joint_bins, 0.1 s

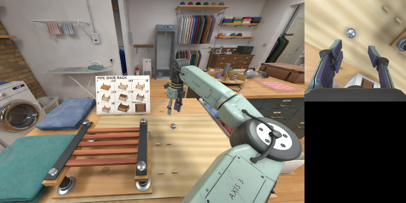R joints 81 108 -74 87 -72 106 -7, 658 -295 156, 0 1 -100, -32 95 1, 54. Torso joints 618. Base. Camera 241 -28 510, 81 -26 -52, -31 -95 0

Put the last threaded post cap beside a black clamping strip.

128 125 122 132 124 123 126 116 128 128 128 128
